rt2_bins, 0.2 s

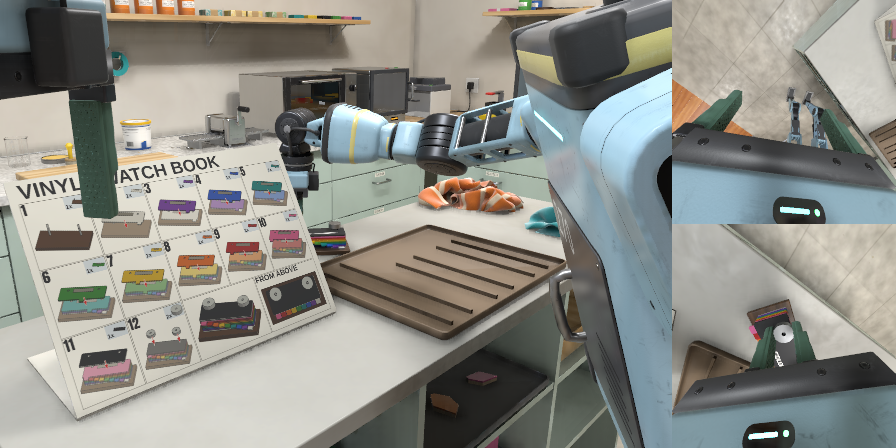R 535 -577 56, 1 0 -100, 21 -98 0, 24. L 450 302 335, 1 0 -100, 0 -100 0, 110. Base. Camera 230 570 434, 18 -94 -30, -98 -19 0

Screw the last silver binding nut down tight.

0 128 128 129 128 128 128 255 128 128 128 128 128 128 0 128 128 128
